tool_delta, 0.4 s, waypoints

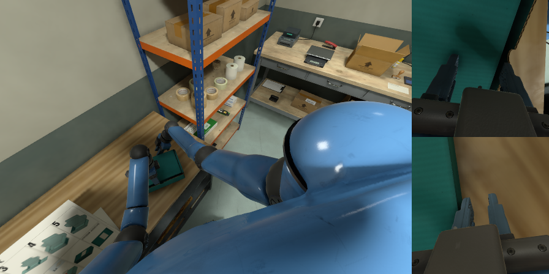R -293 812 477, -51 84 -16, -43 -9 90, 24. L -273 789 309, 4 100 -8, 43 -9 -90, 62. Base. Camera 879, 0 81 59, 100 0 0

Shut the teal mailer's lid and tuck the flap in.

R502500491500496502500 L499502497504500499499 B500500500
